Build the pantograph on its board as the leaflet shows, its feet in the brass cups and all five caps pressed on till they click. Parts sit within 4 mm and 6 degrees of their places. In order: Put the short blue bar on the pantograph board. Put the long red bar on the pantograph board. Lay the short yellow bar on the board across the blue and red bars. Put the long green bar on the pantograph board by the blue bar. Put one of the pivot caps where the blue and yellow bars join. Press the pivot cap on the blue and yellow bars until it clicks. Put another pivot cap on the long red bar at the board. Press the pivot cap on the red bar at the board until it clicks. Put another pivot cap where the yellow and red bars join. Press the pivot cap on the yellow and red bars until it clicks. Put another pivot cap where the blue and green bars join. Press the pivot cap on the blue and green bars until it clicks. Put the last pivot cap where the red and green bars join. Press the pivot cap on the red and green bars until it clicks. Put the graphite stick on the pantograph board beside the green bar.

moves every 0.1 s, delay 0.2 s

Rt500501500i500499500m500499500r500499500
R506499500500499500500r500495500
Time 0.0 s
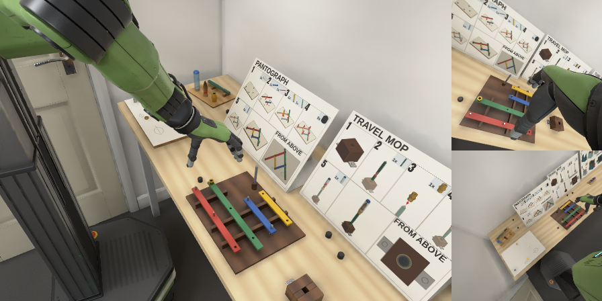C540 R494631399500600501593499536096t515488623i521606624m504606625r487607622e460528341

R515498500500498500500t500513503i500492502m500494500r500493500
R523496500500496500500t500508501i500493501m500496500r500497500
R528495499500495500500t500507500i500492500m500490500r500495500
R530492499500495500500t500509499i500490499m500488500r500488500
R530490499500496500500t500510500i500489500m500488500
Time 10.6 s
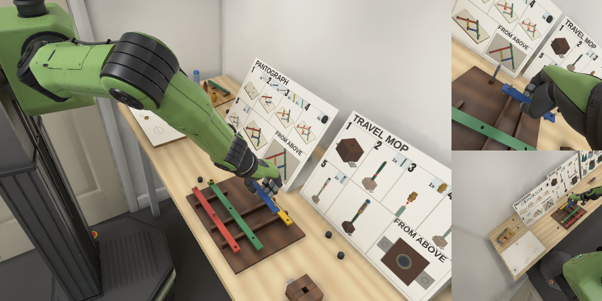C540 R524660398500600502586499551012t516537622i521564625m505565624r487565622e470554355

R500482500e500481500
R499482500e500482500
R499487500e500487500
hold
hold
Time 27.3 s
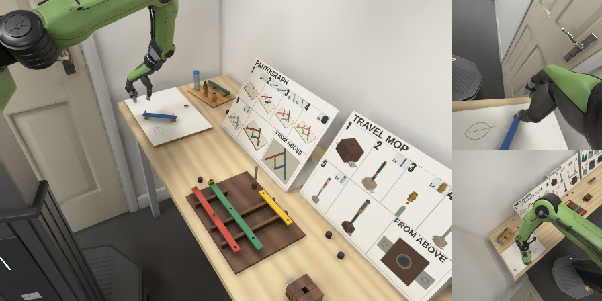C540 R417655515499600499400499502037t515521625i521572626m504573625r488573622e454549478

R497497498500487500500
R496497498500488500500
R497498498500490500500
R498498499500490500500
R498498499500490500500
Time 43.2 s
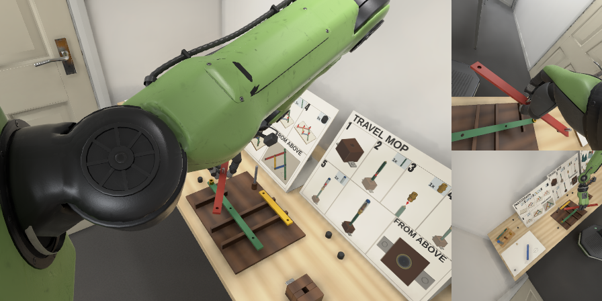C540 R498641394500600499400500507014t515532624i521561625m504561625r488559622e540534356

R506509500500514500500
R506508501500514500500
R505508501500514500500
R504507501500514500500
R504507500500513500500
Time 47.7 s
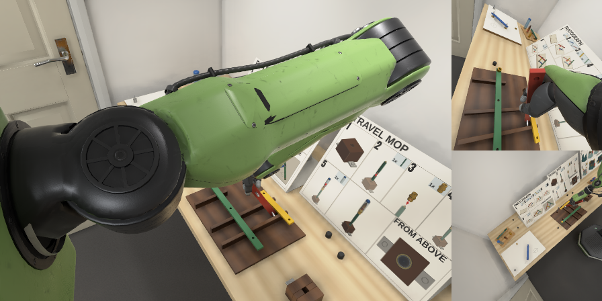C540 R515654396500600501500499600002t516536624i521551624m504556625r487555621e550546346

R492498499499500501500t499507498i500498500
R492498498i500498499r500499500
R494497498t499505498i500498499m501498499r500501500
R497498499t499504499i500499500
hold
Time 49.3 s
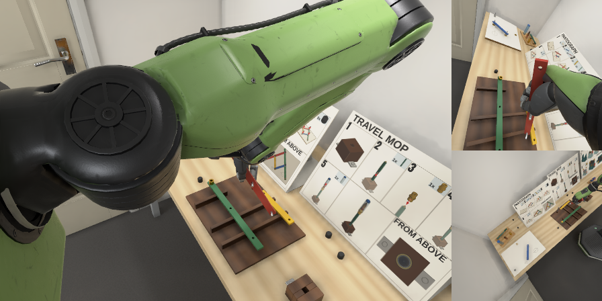C540 R511640395499600501499499600000t516541623i521552624m504553625r488554622e549531349

R500499500m500499499
hold
hold
hold
R500501498499497498500
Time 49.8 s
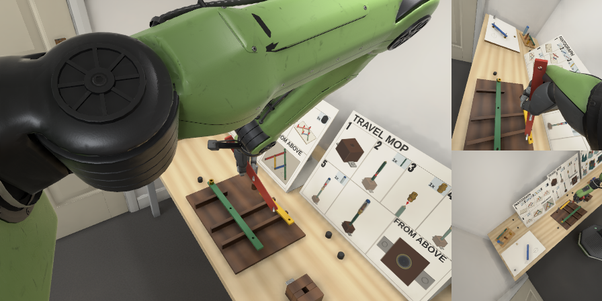C540 R511637395499600500500500600000t516541623i521552624m504553624r488553622e548529349

R501503496498493497500
R501504495498491496500
R501504494498491496500
R501504493499491496500
R502505493499491496500
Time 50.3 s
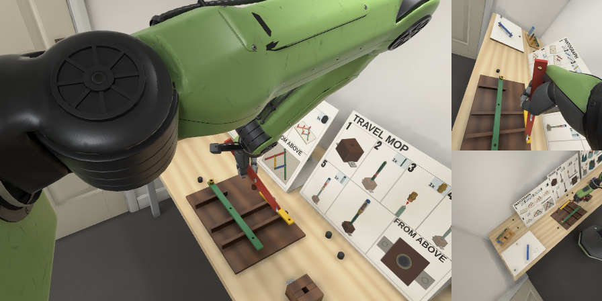C540 R512639394504600498489503599000t516541623i521552624m504553624r488553622e548529349

R501505494499490496500
R501505495498489495500
R501504495498489495500
R501504494499489496500
R501504493499489496500
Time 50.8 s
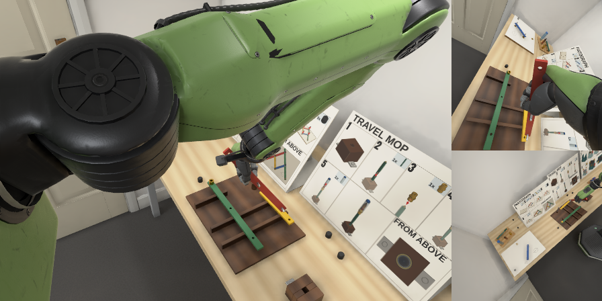C540 R513641390512599497471507596000t516541623i521552624m504553624r488553622e550530347

R502504493499488496500
R502505494499488495500
R502505494499488495500
R502504494499488496500
R502504494500487496500
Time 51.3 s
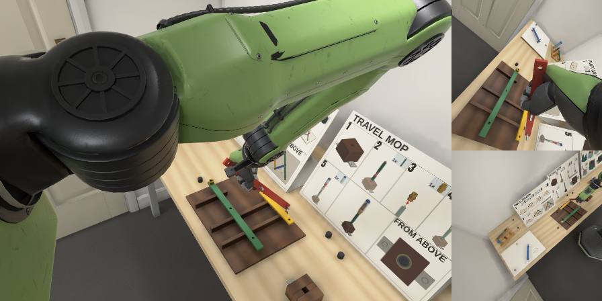C540 R514644387521598499452512587000t516541623i521552624m504553624r488553622e551532345

R502504494500487496500
R501504493500487496500
R501504493500487496500
R501504494500486496500
R501504494500486496500
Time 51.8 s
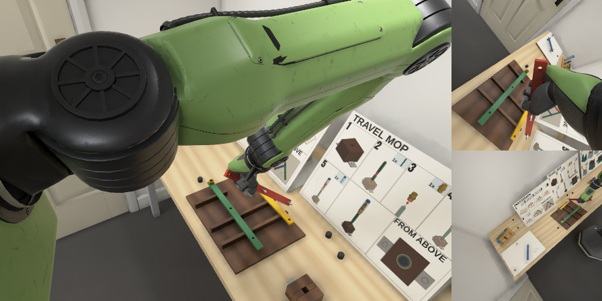C540 R515646383528596504434516573000t516541623i521552624m504553624r488553622e553534342

R501504494500486496500
R501504494501486497500
R500503494501486497500
R500503495502486497500
R500503495502486497500
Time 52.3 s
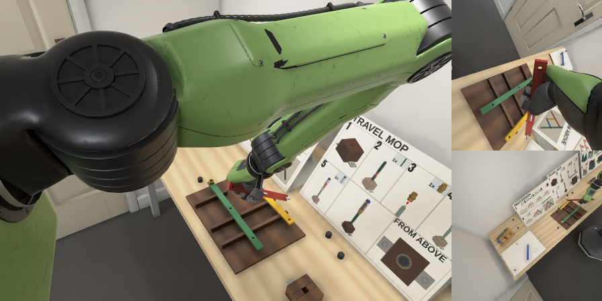C540 R515648380532594513418520554000t516541623i521552624m504553624r488553622e554536340

R501503496502486497500
R501503496502486497500
R500503496502486497500
R500503496502486497500
R500503496503486497500
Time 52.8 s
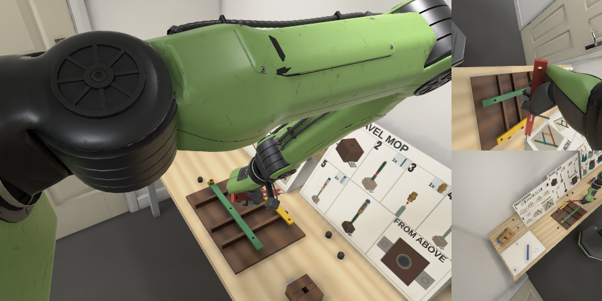C540 R515650378532591526408524531000t516541623i521552624m504553624r488553622e556538337

R500503496503486497500
R500503496503486498500
R500503496503486498500
R499502495504487498500
R498502495504487498500
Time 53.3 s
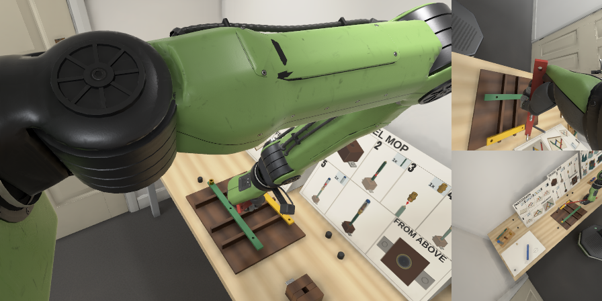C540 R515651376528588539404527507000t516541623i521552624m504553624r488553622e557540334

R497501496504486498500
R498501497504486498500
R498501497504487498500
R498502496504487498500
R498501496505487499500
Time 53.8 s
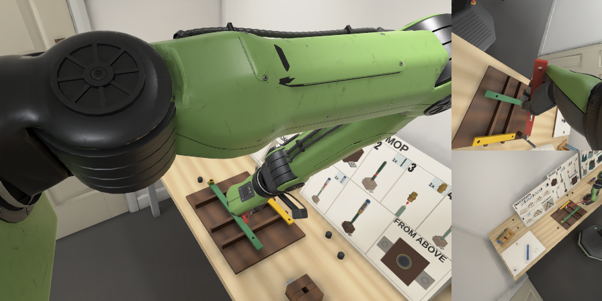C540 R514652374520583552406531485000t516541623i521552624m504553624r488553622e558541332

R499501497505488499500
R498501497505488499500
R498500497505488499500
R497500498505488499500
R497500497505489499500
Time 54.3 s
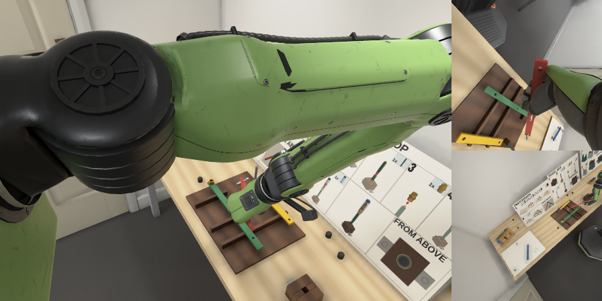C540 R513653372508578562413535467000t516541623i521552624m504553624r488553622e559543329

R497500497505489499500
R497500497505489499500
R497499498505490499500
R497499498505490500500
R497499498506490500500
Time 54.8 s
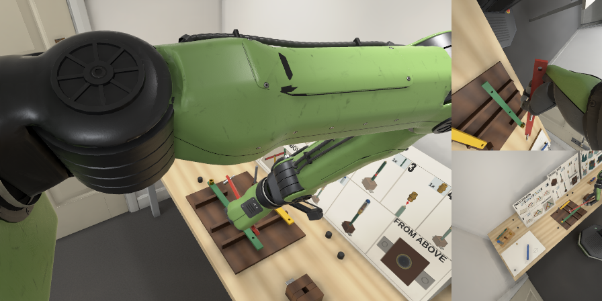C540 R511653371495572570422541453000t516541623i521552624m504553624r488553622e560544327

R497499497506490499500
R497499497505491499500
R497499497505491500500
R497499498505492500500
R497499498505493500500
